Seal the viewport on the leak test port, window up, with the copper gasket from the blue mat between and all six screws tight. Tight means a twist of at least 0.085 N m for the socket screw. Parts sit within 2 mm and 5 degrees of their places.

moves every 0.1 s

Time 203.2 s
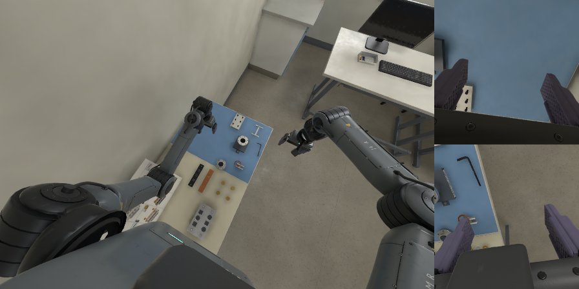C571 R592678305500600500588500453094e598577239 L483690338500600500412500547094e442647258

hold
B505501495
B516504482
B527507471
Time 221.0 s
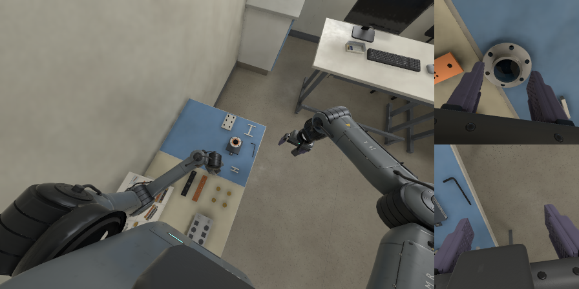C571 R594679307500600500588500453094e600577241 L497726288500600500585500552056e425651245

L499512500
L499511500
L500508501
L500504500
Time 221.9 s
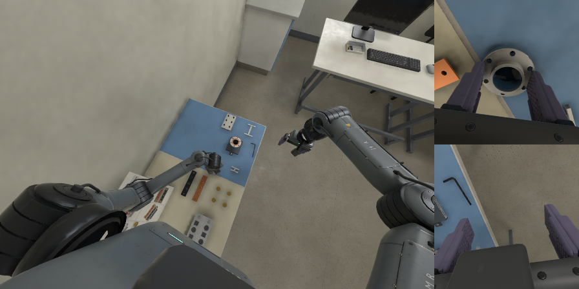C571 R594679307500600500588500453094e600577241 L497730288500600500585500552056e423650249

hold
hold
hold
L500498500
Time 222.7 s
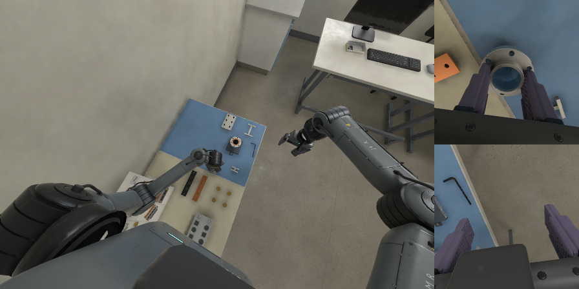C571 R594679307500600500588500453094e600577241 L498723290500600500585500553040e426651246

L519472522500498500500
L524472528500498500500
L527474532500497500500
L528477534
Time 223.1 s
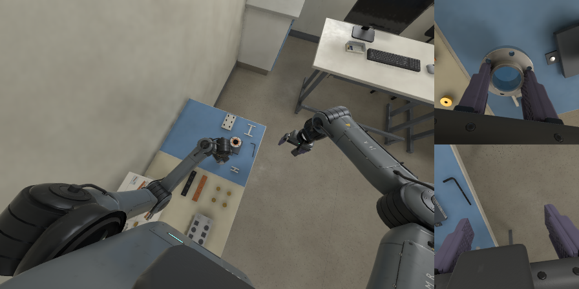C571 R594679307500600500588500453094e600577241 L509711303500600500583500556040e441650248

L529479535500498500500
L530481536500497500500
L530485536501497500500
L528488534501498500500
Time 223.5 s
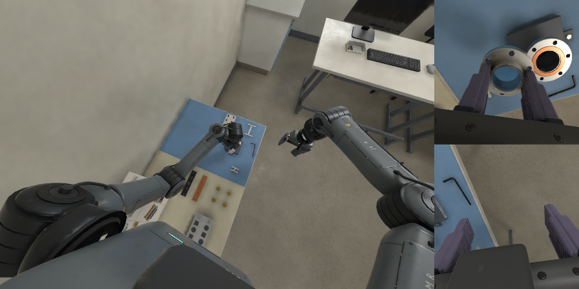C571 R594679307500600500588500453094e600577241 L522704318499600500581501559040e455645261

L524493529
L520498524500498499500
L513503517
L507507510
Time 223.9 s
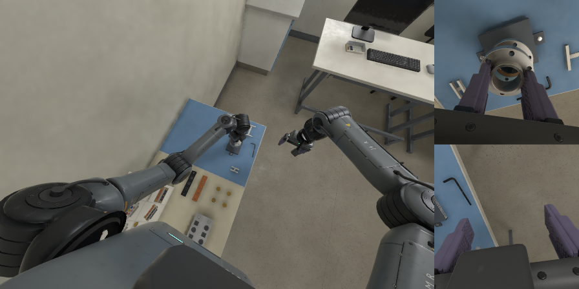C571 R594679307500600500588500453094e600577241 L530705327500600500580500561040e462638273

L503506504
L501501501
hold
hold
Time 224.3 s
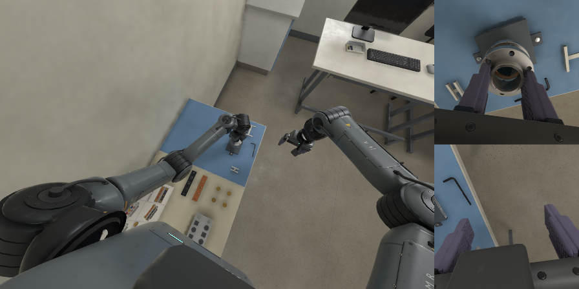C571 R594679307500600500588500453094e600577241 L530706328500600500580500561040e462637275

L500503500
L500507500
L500507500
L501505501
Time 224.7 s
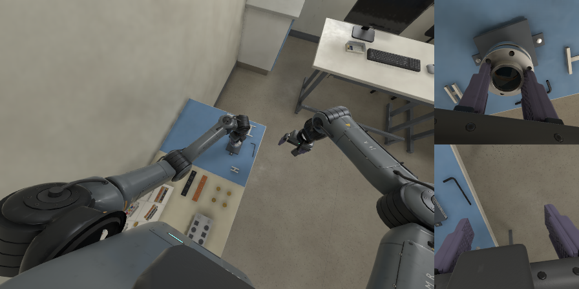C571 R594679307500600500588500453094e600577241 L530709328500600500580500561040e462637276

hold
L500500501
hold
hold
L500500500
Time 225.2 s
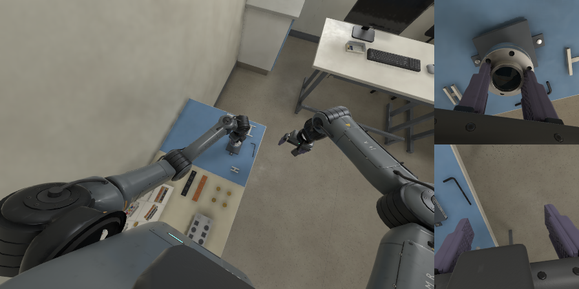C571 R594679307500600500588500453094e600577241 L530709328500600500580500561040e462637276

L500502500500500500514
L500502500500500500512
hold
hold
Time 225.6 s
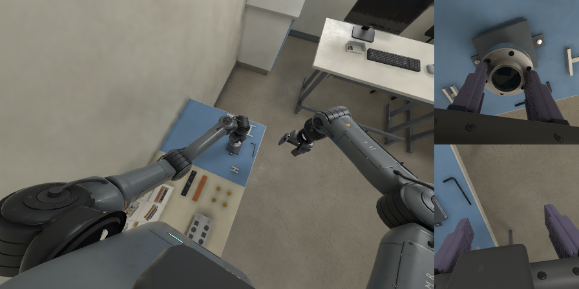C571 R594679307500600500588500453094e600577241 L530710328500600500580500561055e462637276

L500499500
L500491500
L500483500500500500468
L500481500
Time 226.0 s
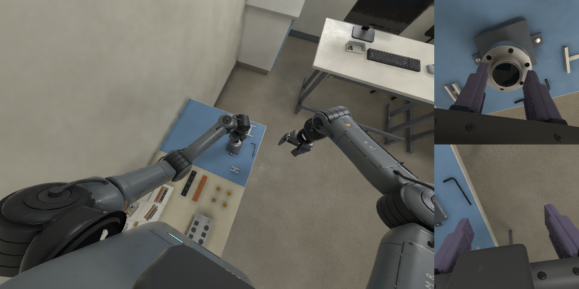C571 R594679307500600500588500453094e600577241 L530707328500600500580500561046e462637275

L500483499
L500490499
hold
hold
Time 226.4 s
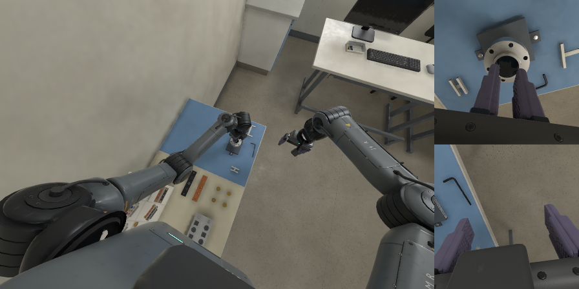C571 R594679307500600500588500453094e600577241 L530701328500600500580500561020e463638274

hold
hold
B508497493
B521493480
B535488466
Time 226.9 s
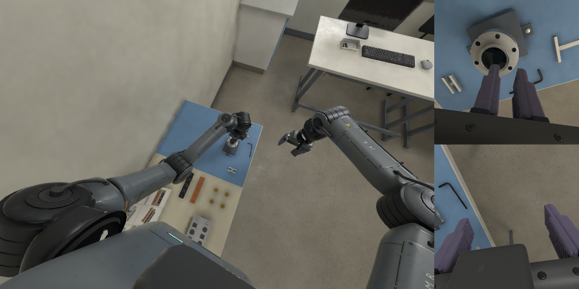C571 R597680306500600500588500452094e601578241 L533703328500600500580500560020e464639273

B546484456
B552482451
B552482450
B548483454
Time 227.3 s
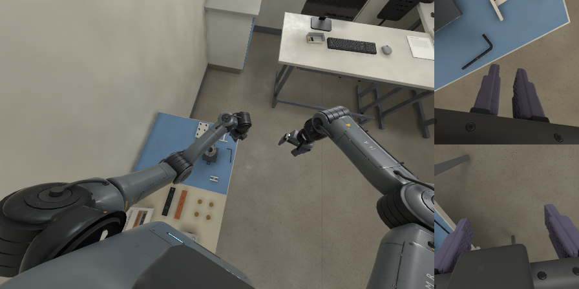C570 R592678309500600500588500453094e598576242 L528700329500600500580500561020e461636275

B540486462
B528490473
B513495487
hold
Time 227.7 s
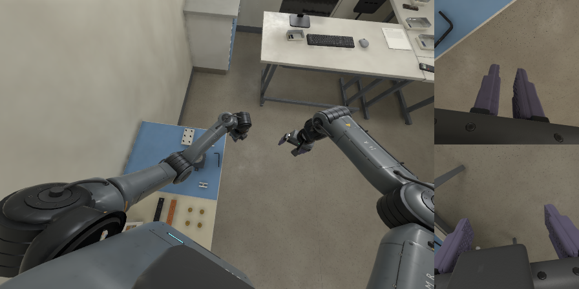C571 R593679308500600500588500453094e598578242 L529701329500600500579500561020e461638273

hold
hold
hold
hold
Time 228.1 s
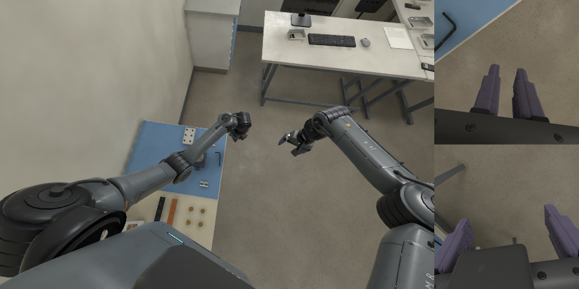C571 R592679308500600500588500453094e598577242 L528701328500600500579500561020e462638273

L500500500
hold
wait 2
L492502500500499500500
L483505501
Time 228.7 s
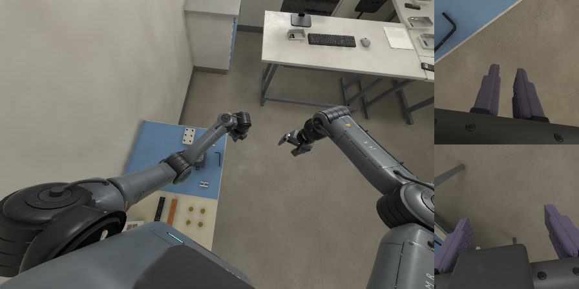C571 R592679308500600500588500453094e598577242 L528701328500600500579500561020e461638273

L473507502500498500500
L467508503500497500500
L460509503500496500500
L454510503500496500500
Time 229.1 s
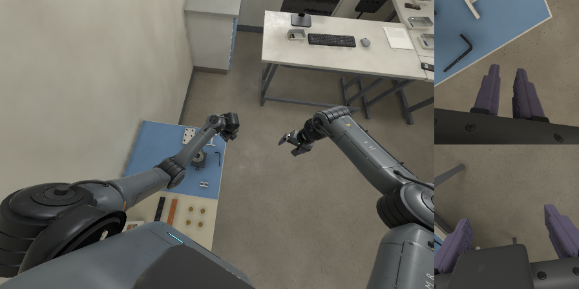C571 R592679308500600500588500453094e598577242 L513705329500600500576500565020e453643268

L451510503500496500500
L450509503500495501500
L451509503500495501500
L451510504500496500500
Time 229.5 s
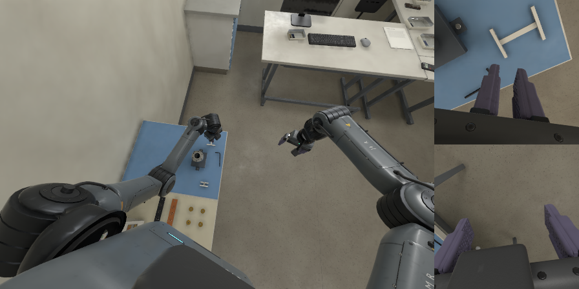C571 R592679308500600500588500453094e598577242 L491709331500600500571500570020e443647261

L450511504500496500500
L451511503500496500500
L453513503500495500500
L456514503500496500500
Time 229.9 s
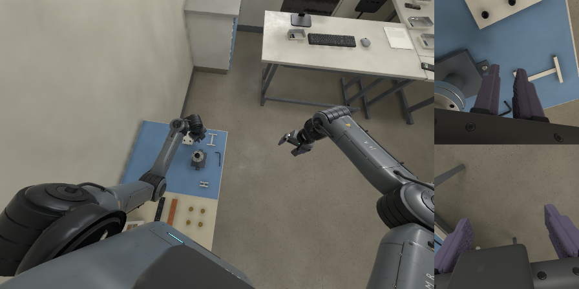C571 R592679308500600500588500453094e598577242 L472713332501600500567499574020e434649256

L463516503500496501500
L472517502500497501500
L482516502500498500500
L490514501500498500500
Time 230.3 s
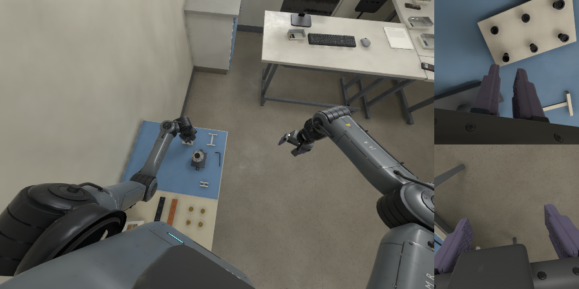C571 R592679308500600500588500453094e598577242 L457720333500600500563500577020e425649257

L497508500
hold
hold
hold
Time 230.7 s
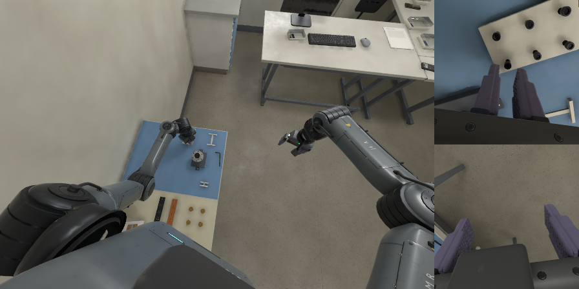C571 R592679308500600500588500453094e598577242 L456723333500600500562500578020e423649257

L500505500
L500510500
L500510500
L500507500
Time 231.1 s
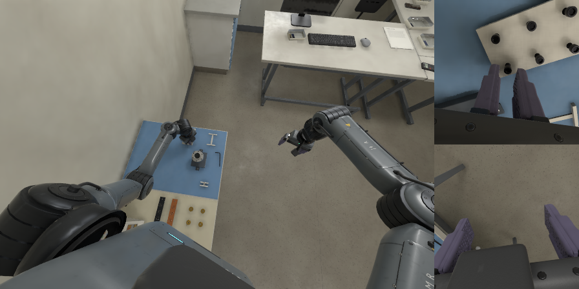C571 R592679308500600500588500453094e598577242 L456727333500600500562500578020e422648258

L500504500
hold
hold
L500500500500500500480
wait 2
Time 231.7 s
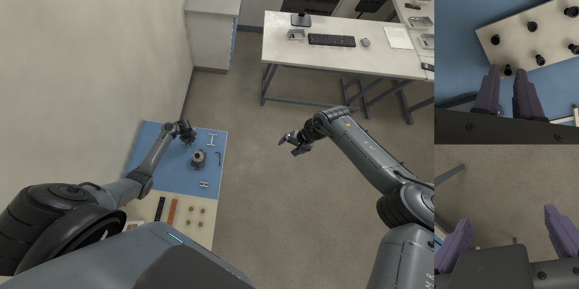C571 R592679308500600500588500453094e598577242 L456728333500600500562500578020e421648259

hold
hold
hold
hold
Le506503492
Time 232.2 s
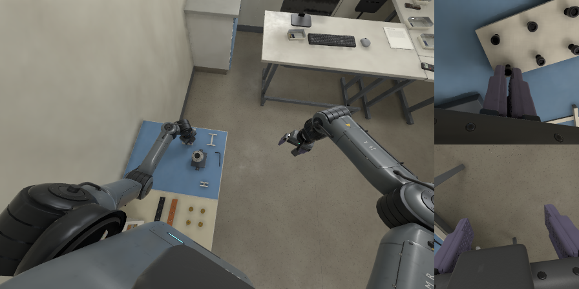C571 R592679308500600500588500453094e598577242 L456728333500600500562500578008e421648259

Le511504486
L501500499e511504486
Le509503488
Le509502489
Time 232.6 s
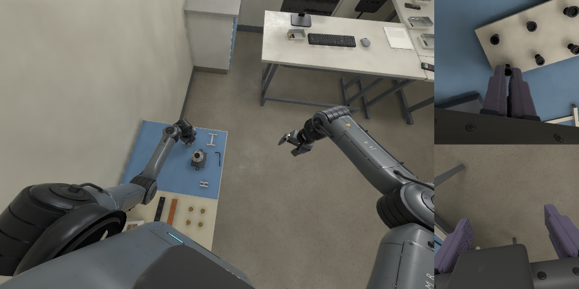C571 R592679308500600500588500453094e598577242 L456727333500600500562500578008e426650253

Le509502490
L500495499
L500487500
L501477499
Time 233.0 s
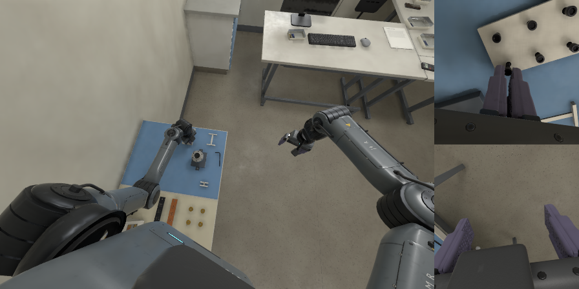C571 R592679308500600500588500453094e598577242 L456726333500600500562500578008e429651250

L504469494
L508463487
L513461478
L518463470
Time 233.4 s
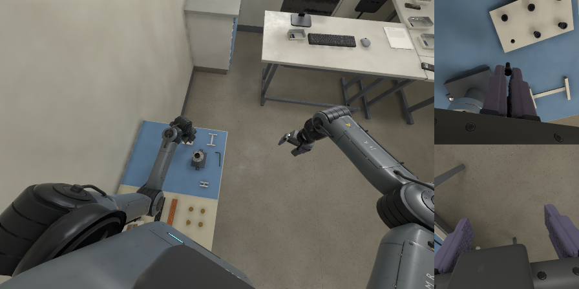C571 R592679308500600500588500453094e598577242 L459709328500600501562499578008e434651242

L522469464
L525476460e500498470
L526482458e493498471
L525490459
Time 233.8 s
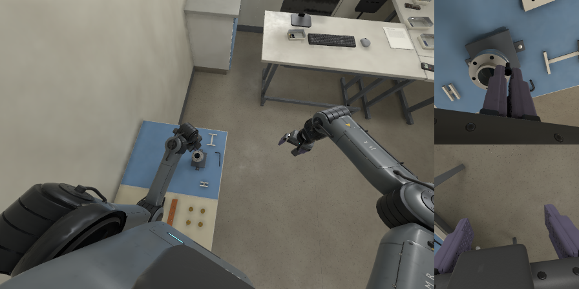C571 R592679308500600500588500453094e598577242 L469698311500600501562500578008e434651229

L522498464
L516505474
L510511485
L505510492
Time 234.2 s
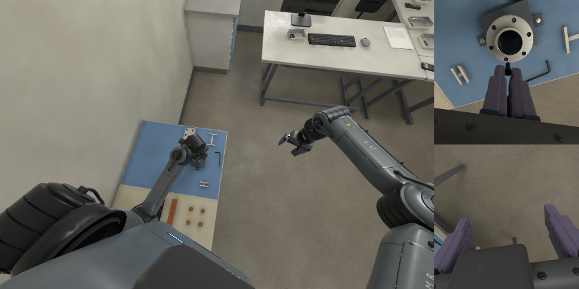C571 R592679308500600500588500453094e598577242 L477699299499600500562500578008e429650224

L502505497
hold
hold
hold
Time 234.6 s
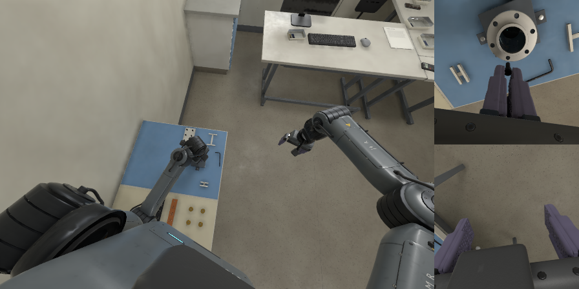C571 R592679308500600500588500453094e598577242 L477700298500600500562500578008e428650224

L499505501
L498509501
L499509501
L501508500
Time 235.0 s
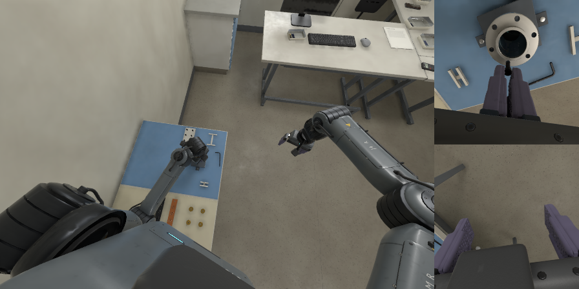C571 R592679308500600500588500453094e598577242 L477704299500600500562500578008e427650224

L501508499
L500507500
L500504500
hold
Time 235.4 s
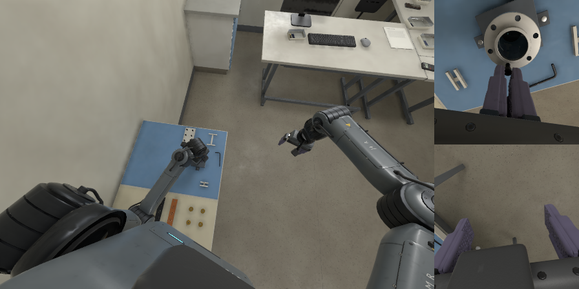C571 R592679308500600500588500453094e598577242 L477706298500600500562500578008e426650225

hold
hold
L500504500
L500507500
L500507501
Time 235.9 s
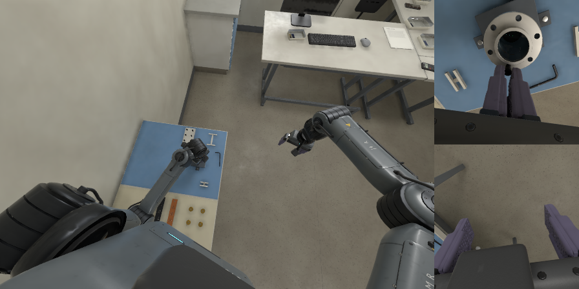C571 R592679308500600500588500453094e598577242 L477707298500600500562500578008e425650225

L500505501500500499514
L500502500500500499512
L499501500500500500500
hold
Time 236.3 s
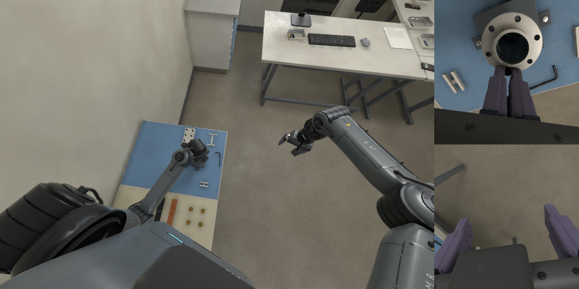C571 R592679308500600500588500453094e598577242 L477709299500600500562500578012e425650226

hold
hold
L500498500
L500492500
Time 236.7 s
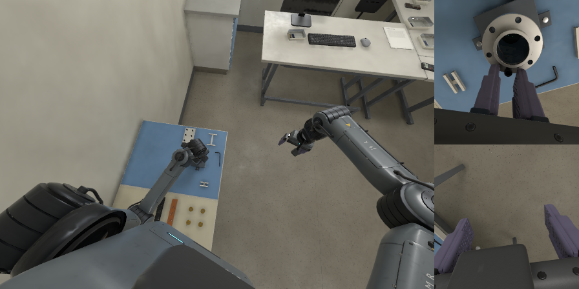C571 R592679308500600500588500453094e598577242 L477709299500600500562500578020e425650226

L498486503500499500500
L492488514500495500500
L485493525500492500500
L480499534500490500500
